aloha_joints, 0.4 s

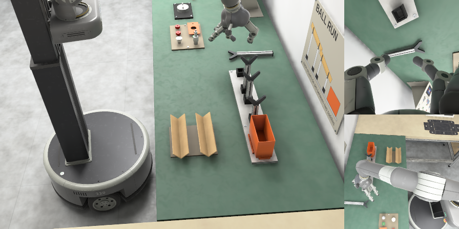R joints -2 50 -35 85 -106 -59 -4, 732 -182 157, 31 16 -94, -77 62 -15, 51, tips 0 -38 175, 30 124 157, 0 36 178, -30 122 159. Torso joints 803. Camera 234 -1493 1068, 10 71 -70, 98 -18 -5
[-0.036, 0.873, -0.616, 1.486, -1.856, -1.035, -0.078, 0.34, 0.000, -0.038, 0.175, 0.030, 0.124, 0.157, 0.000, 0.036, 0.178, -0.030, 0.122, 0.159, 0.803]

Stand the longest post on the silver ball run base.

[0.036, 0.805, -0.452, 1.661, -1.576, -0.857, -0.270, 0.33, 0.000, -0.038, 0.175, 0.030, 0.125, 0.157, 0.000, 0.036, 0.178, -0.030, 0.126, 0.155, 0.803]
